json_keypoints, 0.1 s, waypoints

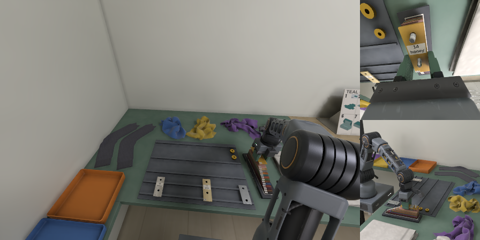R 490 -168 91, 0 0 -100, 9 -100 0, 35. Base. Camera 27 176 628, 80 9 -60, 11 -99 0
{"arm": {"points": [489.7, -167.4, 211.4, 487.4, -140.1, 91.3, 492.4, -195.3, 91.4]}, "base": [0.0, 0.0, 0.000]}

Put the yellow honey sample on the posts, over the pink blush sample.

{"arm": {"points": [489.5, -166.4, 210.3, 487.6, -142.7, 90.2, 492.0, -190.7, 90.3]}}
